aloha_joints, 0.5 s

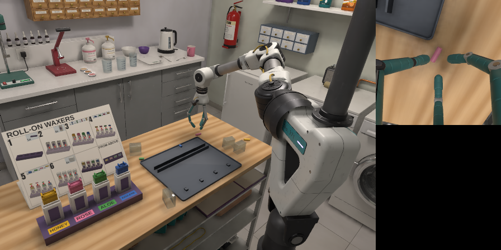R joints 69 114 -104 73 -70 61 -161, 139 -782 58, 0 0 -100, 40 -92 0, 34, tips 0 -23 199, 20 12 200, -21 12 200. Torso joints 438. Base. Camera 395 517 811, -13 -86 -49, -99 11 6
[1.203, 1.992, -1.819, 1.272, -1.216, 1.061, -2.813, 0.19, 0.000, -0.023, 0.199, 0.020, 0.012, 0.200, -0.021, 0.012, 0.200, 0.438, 0.000, 0.000, 0.000]

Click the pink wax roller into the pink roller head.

[1.206, 1.978, -1.846, 1.264, -1.208, 1.039, -2.820, 0.19, 0.000, -0.023, 0.200, 0.020, 0.012, 0.200, -0.020, 0.012, 0.200, 0.438, 0.000, 0.000, 0.000]
